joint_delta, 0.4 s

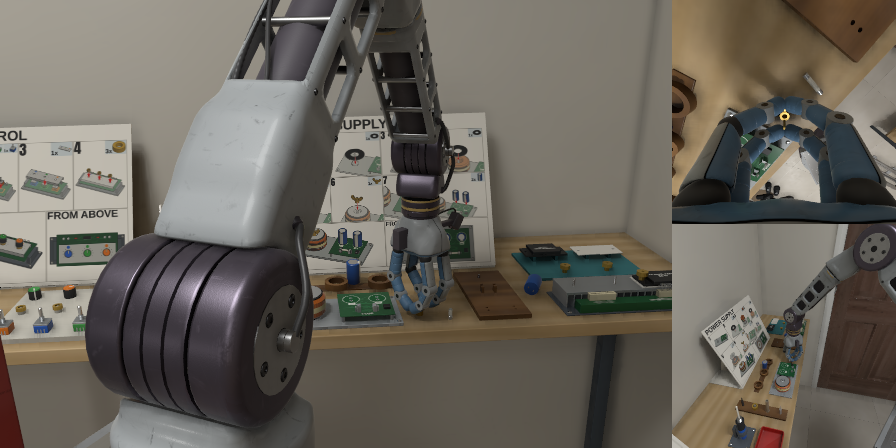R joints -8 42 101 -2 38 121, 858 74 23, -1 -2 -100, -37 -93 2, 0, tips 18 -5 145, 18 7 144, -18 7 144, -18 -7 144. Torso joints 380. Base. Camera -15 -300 476, 81 49 -32, 51 -86 -2

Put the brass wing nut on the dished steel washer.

R483468518501507456500t499509495i500488494m500488494r500513494 B500500500
